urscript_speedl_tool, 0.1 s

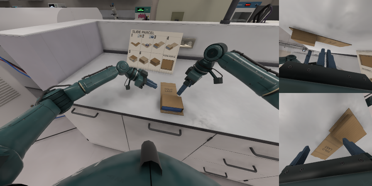R 250 330 395, -21 97 11, -73 -8 -68, 110. L 89 336 429, 86 51 -3, 4 0 100, 7. Base. Camera 1303, 0 68 74, 100 0 0

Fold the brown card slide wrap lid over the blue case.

speedl(in_tool([-0.075, -0.006, 0.023, 0.14, 0.10, 0.66]), a=5) # right
rq_move(0) # right
speedl(in_tool([0.006, 0.108, -0.004, -0.08, -0.08, -0.05]), a=5) # left
rq_move(254) # left
set_base([0.000, 0.000, 0.00])
